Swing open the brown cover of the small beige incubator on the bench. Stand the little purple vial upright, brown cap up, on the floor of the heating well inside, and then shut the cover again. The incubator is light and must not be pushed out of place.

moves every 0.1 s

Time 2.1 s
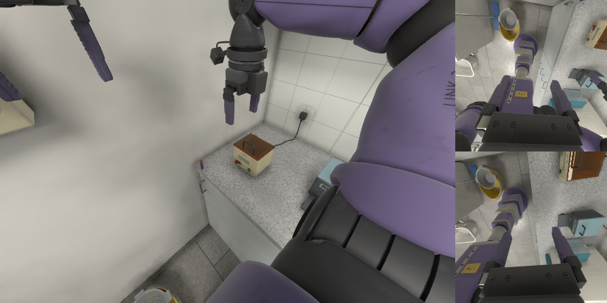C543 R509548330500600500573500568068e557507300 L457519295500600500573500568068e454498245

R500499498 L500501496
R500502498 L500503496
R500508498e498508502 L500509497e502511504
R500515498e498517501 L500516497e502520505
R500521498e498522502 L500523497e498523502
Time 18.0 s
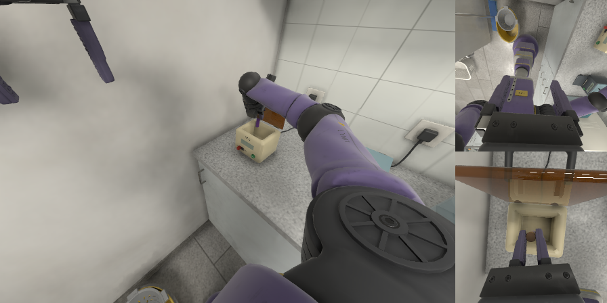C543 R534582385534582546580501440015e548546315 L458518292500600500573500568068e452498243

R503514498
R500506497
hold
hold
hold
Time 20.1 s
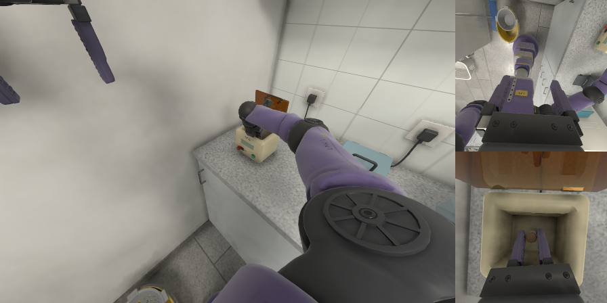C543 R535602386535582545579500439026e544553315 L458518293500600500573500568068e453498243

hold
hold
hold
hold
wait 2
R499489495
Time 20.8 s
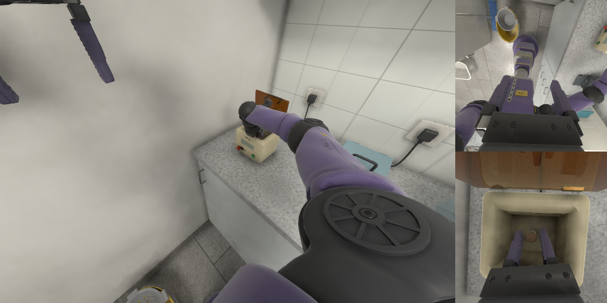C543 R535603386535582545579500439028e544553315 L458518292500600500573500568068e453498243

R497479493
R497470492500496498500
R497463492500491496497
R501463494500484494507
R505465497499477492505
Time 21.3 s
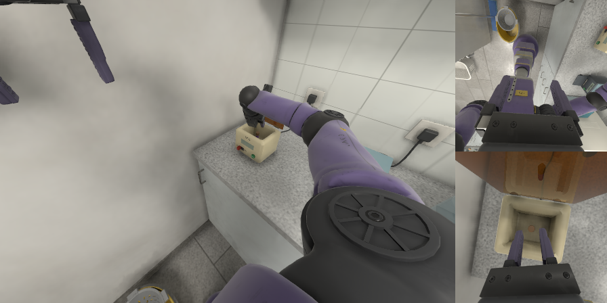C543 R533586383532580550587495451025e552547313 L458518292500600500573500568068e453498243

R507466499499474491500
R506466499499474491506
R506466499499474490500
R505467499499474490500
R506467499499475491500
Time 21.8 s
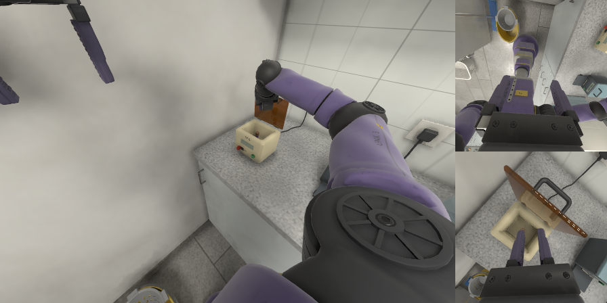C543 R537568383518577561597477500021e561541309 L458518293500600500573500568068e452498243

R507468499499475491496
R510470501499474490500
R514474503499474491500
R519482506500477492500
R523489509500480492500
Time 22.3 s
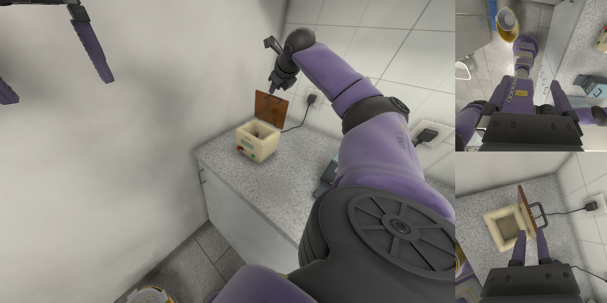C543 R544554386501577564581463545017e564538307 L458518293500600500573500568068e452498243

R524496511500484493500
R521502512500487495503
R512508512500492497500
R503514510500497498500
R498517509501499499497
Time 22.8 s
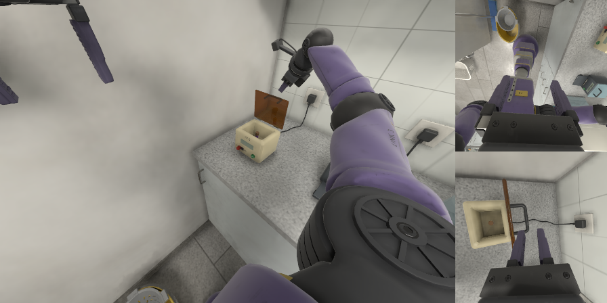C543 R552556393493578562567458561020e559538310 L458518293500600500573500568068e452498243

R497517508
R497515507
R498512505
R498506501
R499501497
